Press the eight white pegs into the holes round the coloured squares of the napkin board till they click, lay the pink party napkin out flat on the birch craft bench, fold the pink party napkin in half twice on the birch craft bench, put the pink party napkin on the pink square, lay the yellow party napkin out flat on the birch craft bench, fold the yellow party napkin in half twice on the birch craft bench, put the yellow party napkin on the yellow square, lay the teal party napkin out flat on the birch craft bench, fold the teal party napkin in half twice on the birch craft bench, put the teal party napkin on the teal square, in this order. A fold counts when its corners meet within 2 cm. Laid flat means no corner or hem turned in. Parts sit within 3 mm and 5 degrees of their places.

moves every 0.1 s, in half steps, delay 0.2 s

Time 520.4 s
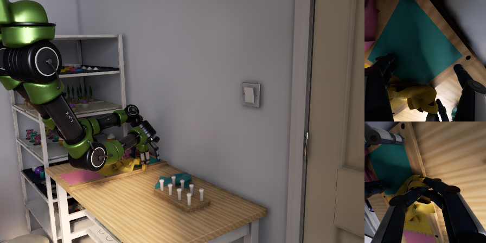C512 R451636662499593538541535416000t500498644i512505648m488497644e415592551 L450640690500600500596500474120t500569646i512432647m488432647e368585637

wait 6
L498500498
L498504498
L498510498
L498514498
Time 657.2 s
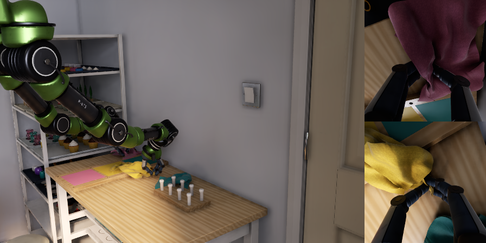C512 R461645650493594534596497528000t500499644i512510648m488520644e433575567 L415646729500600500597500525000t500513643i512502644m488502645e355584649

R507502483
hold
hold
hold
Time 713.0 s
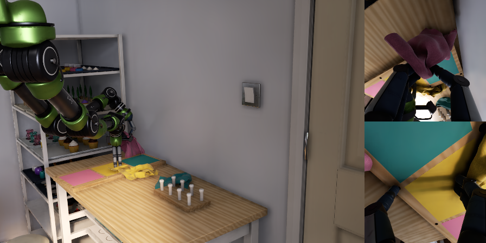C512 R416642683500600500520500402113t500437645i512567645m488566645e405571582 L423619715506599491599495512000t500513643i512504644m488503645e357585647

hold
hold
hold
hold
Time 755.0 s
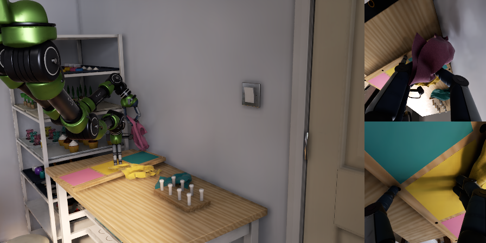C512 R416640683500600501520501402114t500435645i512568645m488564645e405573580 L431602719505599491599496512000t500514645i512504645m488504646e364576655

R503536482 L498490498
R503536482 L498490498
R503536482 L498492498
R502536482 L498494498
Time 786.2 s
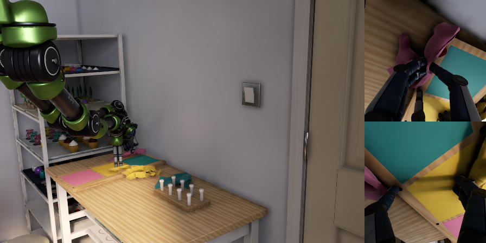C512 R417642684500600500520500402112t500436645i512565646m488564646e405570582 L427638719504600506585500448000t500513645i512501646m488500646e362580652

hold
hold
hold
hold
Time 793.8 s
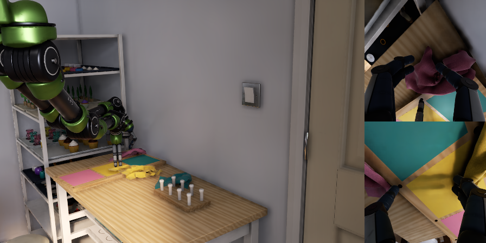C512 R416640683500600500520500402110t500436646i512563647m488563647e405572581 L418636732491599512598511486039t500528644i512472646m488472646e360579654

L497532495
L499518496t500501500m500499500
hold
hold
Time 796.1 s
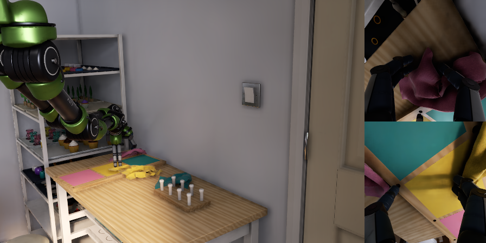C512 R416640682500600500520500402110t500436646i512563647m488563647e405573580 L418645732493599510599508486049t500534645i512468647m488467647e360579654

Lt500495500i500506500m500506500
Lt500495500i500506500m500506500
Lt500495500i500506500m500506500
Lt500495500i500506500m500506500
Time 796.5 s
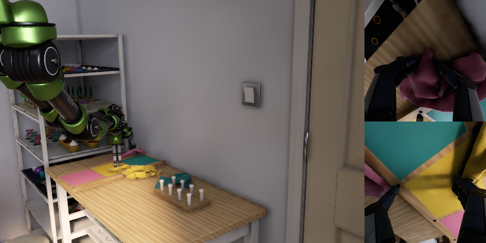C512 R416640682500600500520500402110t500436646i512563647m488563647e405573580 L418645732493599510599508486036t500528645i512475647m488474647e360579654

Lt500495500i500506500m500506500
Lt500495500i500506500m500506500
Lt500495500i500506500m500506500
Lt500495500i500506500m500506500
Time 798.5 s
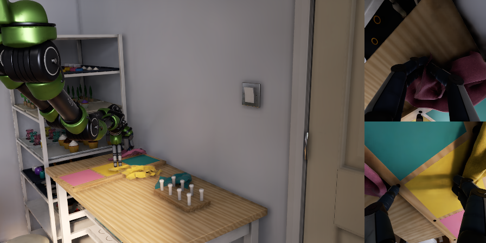C512 R416640682500600500520500402110t500436646i512563647m488563647e405573580 L418645732493599510599508486000t500507645i512497647m488497647e360579654

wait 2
L499496496
hold
R499504496
R499510496
R498514498
R500516498
R500516498
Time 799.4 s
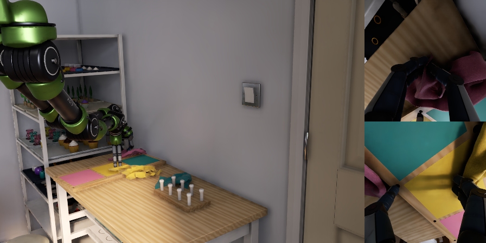C512 R416641682500600500520500402110t500436646i512563647m488563647e405573580 L417645732493599510599508486000t500507645i512497647m488497647e359579654

R501518496
R499524494
R499528494t500499500
R500534492
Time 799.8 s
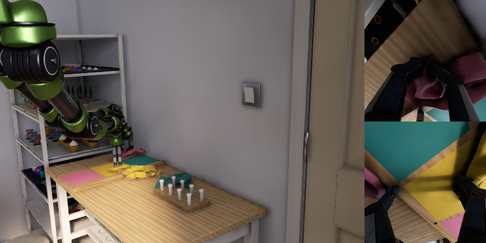C512 R416642682500600500520500402111t500437646i512564646m488564646e405572581 L417645732493599510599508486000t500507645i512497647m488497647e359579654

R500540492t500498500i500496501
R500542490m500496502
R500544490t500497500i500494502m500495502
Rm500494503
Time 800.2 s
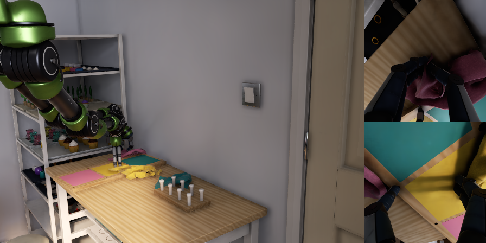C512 R416642683500600500520500402112t500438646i512566645m488566645e405571582 L417645731493599510599508486000t500507645i512497647m488497647e360578655

R500546488i500492503m500493503
Rt500496499i500491503m500492503
Rt500496499i500490503m500490503
Rt500495499i500489503m500489503
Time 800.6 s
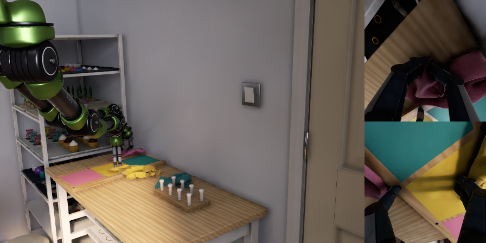C512 R416642683500600501520501402113t500438646i512568645m488567645e405570583 L417645731493599511599508486000t500507645i512497647m488497647e360578655

Ri500488503m500489503
Ri500487503m500488503
Ri500487503m500487503
Rt500497500i500486503
Rm500487504
Ri500485504m500486504 L502498502498500500500
Rt500498501m500486504 L502492502
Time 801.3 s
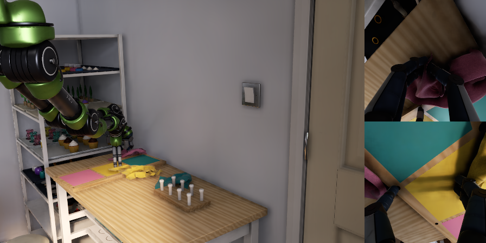C512 R416642683500600500520500402114t500435645i512566646m488566646e405569583 L417644731493599511599508486000t500507645i512497647m488497647e360578655

Ri500484504m500485504 L500488500498498500500
Ri500484503 L500488500
R500546490t500499500m500484503 L500488500498498500500
Ri500483503 L502488500498498500500
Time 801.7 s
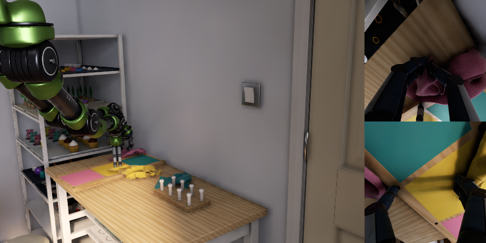C512 R416642683500600500520500402114t500434646i512565646m488565646e405569583 L417643731493599510599508487000t500507645i512497647m488497647e360578655

L502488500
Rt500501500i500483503m500484503 L500488500498498500500
L500488500498498500500
Ri500482503m500483503 L500488500
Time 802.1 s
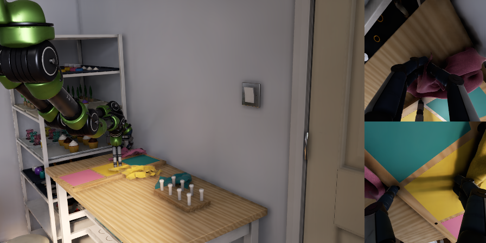C512 R416642682500600499520499402114t500434645i512565646m488565646e405569583 L417640730494599509599507488000t500507645i512497647m488497647e359579654

Rt500502501 L500490498498498500500
L500490498498498500500
Rt500503501i500481503m500482503 L500490498498498500500
L500490498498498500500
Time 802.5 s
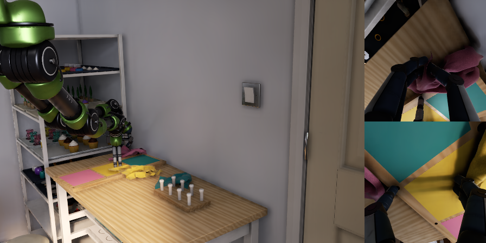C512 R416642682500600499520499402114t500434645i512565646m488565646e405569583 L417638730494599508599507489000t500507645i512497647m488497647e359579654

Rt500504501 L500488500498498500500
Ri500480503m500481503 L500488500498498500500
L498490500498498500500
Rt500505502i500479503m500480503 L498490500498498500500
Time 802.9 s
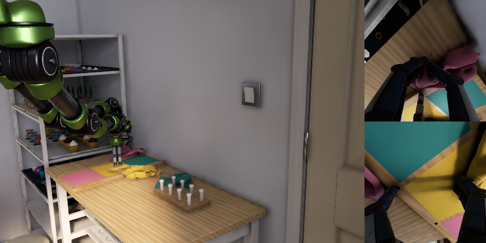C512 R416642682500600499520499402114t500434645i512565646m488565646e405569583 L417635729494600508599506490000t500507645i512497647m488497647e359580653

L500488500
Rt500506502 L500488500498498500500
Ri500478503m500479503 L500488500
Rt500507502 L500490500498498500500
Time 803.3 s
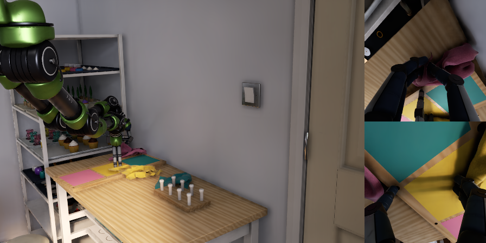C512 R416642682500600499520499402114t500434645i512565646m488565646e405569583 L416633729495600507599506491000t500507645i512497647m488497647e358580653

L498490500498496500500
Rt500508502i500478502 L498490498
Ri500477502m500478502 L498490498
Rt500508502 L498490498498498500500
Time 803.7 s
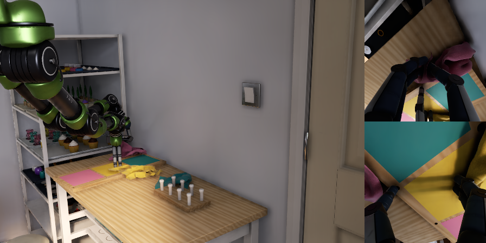C512 R416642682500600499520499402114t500434645i512564646m488564646e405569583 L416631728495600506600505492000t500507645i512497647m488497647e358581653

Rt500509502 L498490498
Rm500479503 L498490498
Ri500479503 L498490498
Rt500509502 L497490495
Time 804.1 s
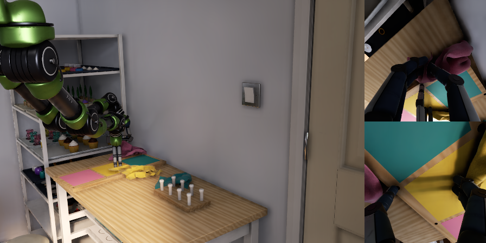C512 R416642683500600499520499402111t500434645i512562646m488563646e405569583 L416628727495600505600505493000t500507645i512497647m488497647e358581652

Rt500509502i500480503 L497488495
L497488495500498500500
L499490496
Rt500509503i500481504 L499490496
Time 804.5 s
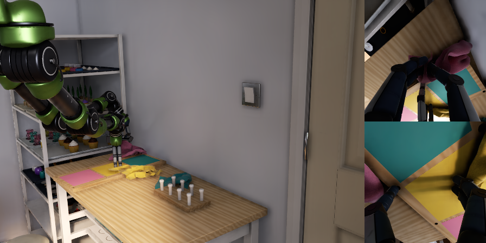C512 R416642683500600499520499402110t500435645i512562646m488562646e405569583 L415626726495600505600505493000t500507645i512497647m488497647e357582651

L497490495
Ri500482504m500481504 L497490495
Rt500509502 L497490495
Rt500509502m500483503 L497492495
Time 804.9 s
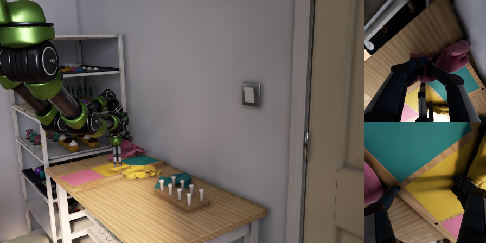C512 R416642683501600499520499402109t500436646i512562647m488561647e405569583 L414624725496600505600505494000t500507645i512497647m488497647e357583651

Rm500483503 L495490495
Ri500483503m500483503 L495490495
Ri500483502m500484503 L495490495
L495490495
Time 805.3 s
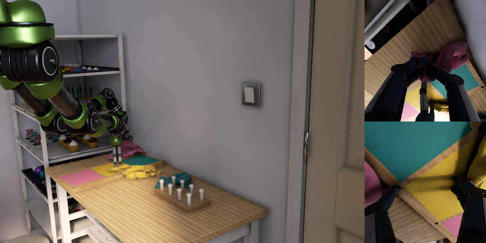C512 R416642683501600499520499402108t500436646i512562647m488561647e405569584 L413622724495600505600505494000t500507645i512497647m488497647e356583650

L495492495
Rm500485503 L495492495
Ri500484502 L495490495
L495492493
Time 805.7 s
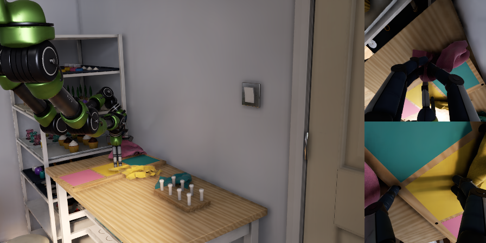C512 R416642683500600499520499402108t500436646i512562647m488561647e405569584 L412620723495600505600505494000t500507645i512497647m488497647e355584649

Rm500486503 L495492493
Ri500485502 L497492493
L497492493
Rt500508501m500487502 L497492493
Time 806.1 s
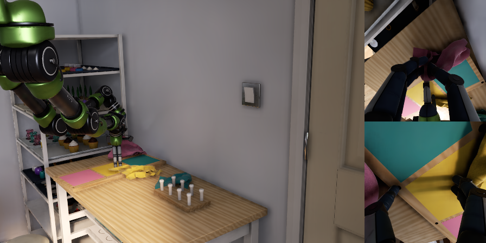C512 R416642683500600499520499402108t500436646i512561647m488561647e405569584 L411618722496600505600505494000t500507645i512497647m488497647e355585648

Ri500486502 L495492493
L493492493
L493490493
Ri500486502m500488502 L493490493
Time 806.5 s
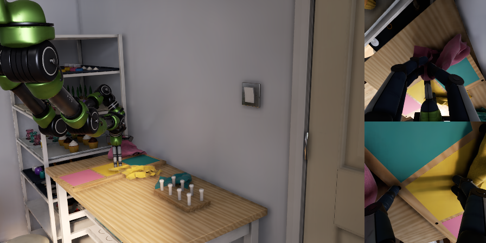C512 R416642683500600499520499402108t500436645i512562647m488562647e405568584 L410617720495600505600505494000t500507645i512497647m488497647e354586648

Rt500507502i500487502 L495492493
L493492493
Rm500488503 L493492493
L493492493
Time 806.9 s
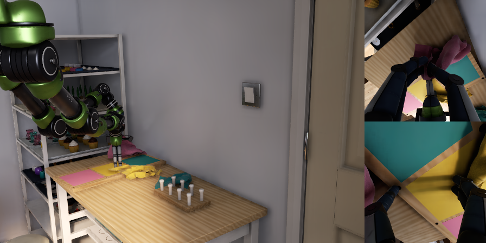C512 R416642683501600499520499402108t500437645i512562647m488562647e405568584 L409615719496600505600505494000t500507645i512497647m488497647e354586647

Rm500489503 L493492493
Ri500488502 L493494493
L493494493
Rm500489503 L493492493
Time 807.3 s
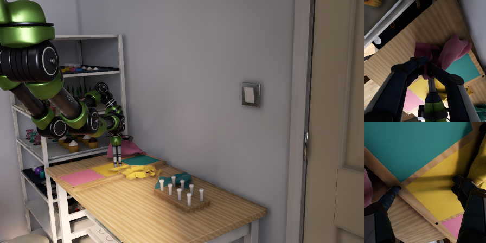C512 R416642683500600499520499402108t500437645i512562647m488562647e405568584 L408613717496600505600505494000t500507645i512497647m488497647e353587646

Rt500506503 L493492493
Rm500490503 L493494493
Ri500489502 L494494491
L494494491
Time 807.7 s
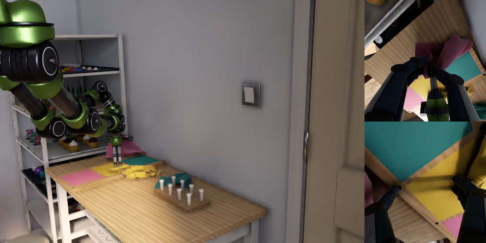C512 R416642683500600499520499402108t500437646i512562647m488562647e405568584 L406612716496600505600505494000t500507645i512497647m488497647e352588645

Rt500505501 L493494493
Rt500504501 L493494493
Ri500490503 L491494492
Rt500504501 L492494490
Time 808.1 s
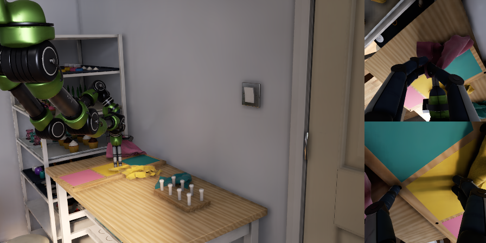C512 R416642683500600500520500402108t500437647i512562647m488562647e405569583 L405610714495600505600505494000t500507645i512497647m488497647e352589644

Rt500503500 L492494490
Rm500490502 L494494491
Ri500491502 L493494493
Rm500491502 L493494493
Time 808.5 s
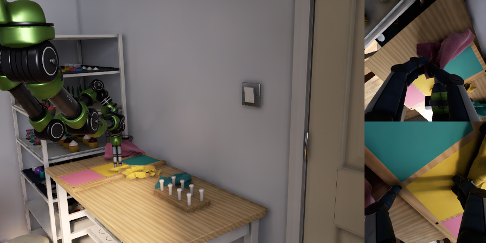C512 R416642683500600499520499402108t500437646i512562647m488562647e405569584 L403609712495600505600505494000t500507645i512497647m488497647e351589643

Rt500503501 L493494493
Rt500502501 L493494493
Ri500492502 L493494493
L493496493
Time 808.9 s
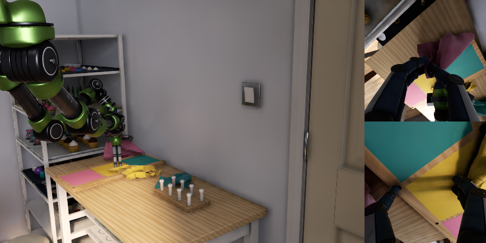C512 R416642683501600499520499402108t500437646i512562647m488562647e405568584 L402608711496600505600505494000t500507645i512497647m488497647e350590642

Rm500492502 L493496493
Ri500493502 L491494492
Rt500502501 L491494492
Rt500501501 L491494492
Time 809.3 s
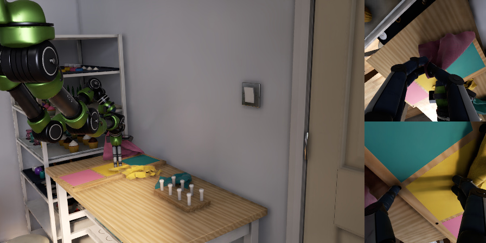C512 R416642683501600499520499402108t500437646i512562647m488562647e405568584 L401607709495600505600505494000t500507645i512497647m488497647e349591641

Ri500494501m500493501 L491494492
Rt500501500 L491494492
L491496492
Ri500495502 L492496490
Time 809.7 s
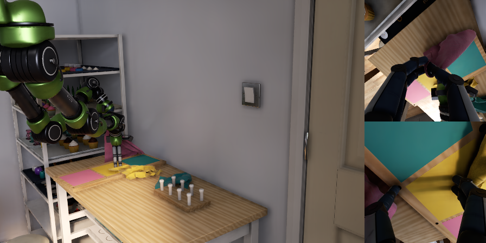C512 R416642683501600499520499402108t500437646i512562647m488562647e405569584 L399605708496600505600505494000t500507645i512497647m488497647e349591640

L493496493
Rt500500501m500493502
hold
Ri500495502
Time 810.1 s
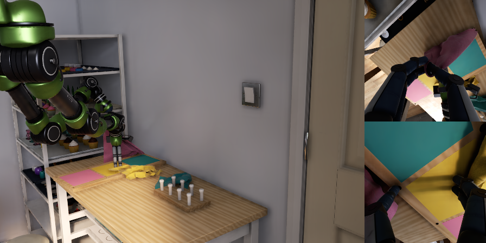C512 R416642683501600499520499402108t500437645i512562646m488562646e405569584 L397605706495600505600505494000t500507645i512497647m488497647e348592639

hold
Rt500499500
Ri500496502m500494502
hold
Rt500498500 L500498500
Rm500494502
Rm500494503 L498498500
L498498500
Rt500497500i500497503 L496498499
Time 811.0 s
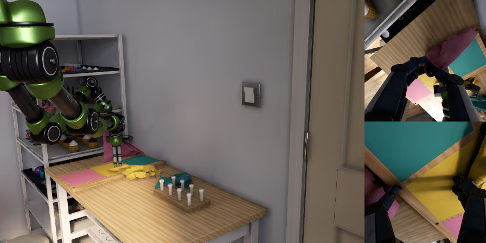C512 R416642683501600500520499402108t500437646i512562646m488563646e405569583 L397604706495600505600505494000t500507645i512497647m488497647e348592639

Ri500497502 L496496499
Rm500494502
hold
hold
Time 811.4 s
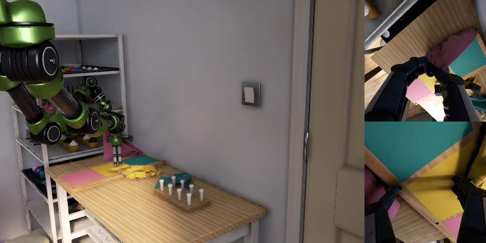C512 R416642684501600499520499402109t500436646i512562647m488563647e405568584 L396604706495600505600505494000t500507645i512497647m488497647e348592639

Ri500498501
Rm500495501
L498498498
Ri500498500
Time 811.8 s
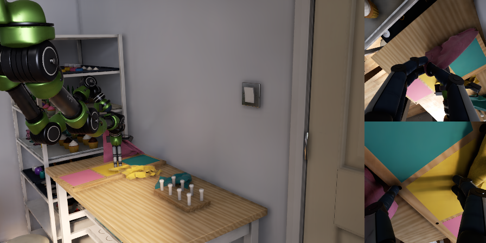C512 R416642683501600499520499402109t500436646i512562647m488563647e405568584 L396604706495600505600505494000t500507645i512497647m488497647e348592639

Rt500498499 L496496497
Rm500495501 L496496497
Ri500499501 L495496497
hold
